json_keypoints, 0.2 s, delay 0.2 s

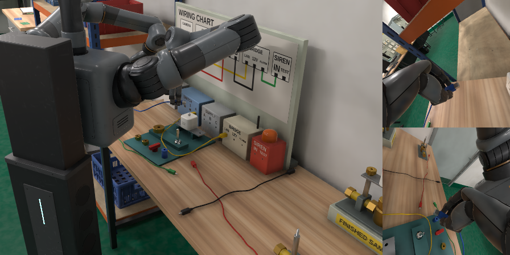R 345 -176 210, 0 0 -100, -96 -29 0, 10, tips 16 32 123, 25 59 125, 6 60 124, -14 43 56. L 606 126 169, -1 1 -100, -8 -100 0, 10, tips 17 -32 123, 24 -58 125, 6 -59 124, -14 -43 56. Base. Camera -814 -731 747, 82 35 -45, 40 -92 2
{"right": {"points": [344.3, -175.2, 330.3, 359.2, -171.2, 210.4, 330.2, -180.0, 210.3], "thumb": [16.4, 32.5, 123.4], "index": [24.6, 58.9, 124.8], "middle": [5.6, 59.8, 124.4], "ring": [-13.5, 42.7, 56.2]}, "left": {"points": [607.1, 125.2, 289.4, 604.5, 111.1, 169.4, 606.7, 140.6, 169.5], "thumb": [16.6, -32.0, 123.3], "index": [24.4, -57.6, 125.1], "middle": [5.6, -58.6, 124.1], "ring": [-13.6, -43.0, 56.5]}, "base": [0.0, 0.0, 0.000]}

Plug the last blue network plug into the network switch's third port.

{"right": {"points": [332.3, -162.6, 316.1, 341.7, -160.7, 196.1, 322.3, -165.3, 196.1], "thumb": [19.3, 50.9, 117.3], "index": [23.6, 48.0, 120.7], "middle": [5.6, 50.9, 120.4], "ring": [-13.4, 42.1, 56.7]}, "left": {"points": [662.9, 113.3, 250.5, 662.7, 105.4, 130.3, 669.8, 124.1, 130.7], "thumb": [20.7, -56.9, 114.3], "index": [23.5, -41.4, 118.4], "middle": [5.6, -49.7, 119.9], "ring": [-13.5, -43.1, 56.5]}}
